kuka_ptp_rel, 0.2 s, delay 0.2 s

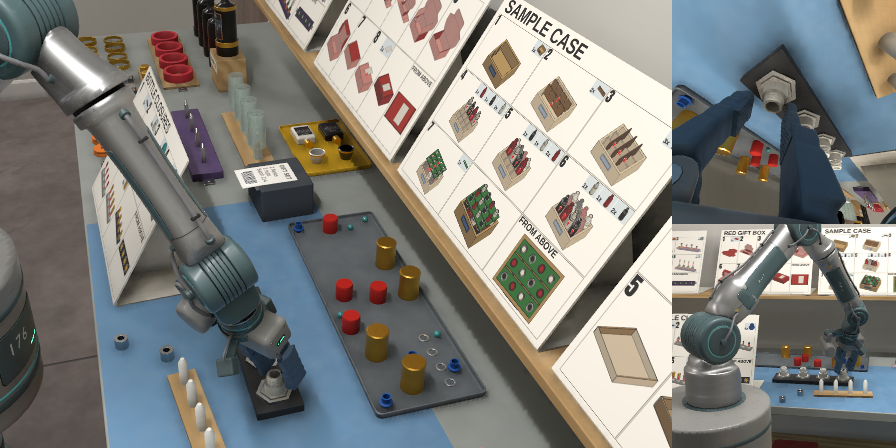R joints 21 42 103 39 38 -111, 595 -111 55, 19 34 -92, -85 52 1, 38. Torso joints 167. Base. Camera 713 -993 881, -2 84 -54, 100 4 2

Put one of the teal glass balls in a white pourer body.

PTP_REL {A1 -0.70, A2 0.82, A3 -2.73, A4 0.00, A5 2.11, A6 3.28}
GRIP(13.4)
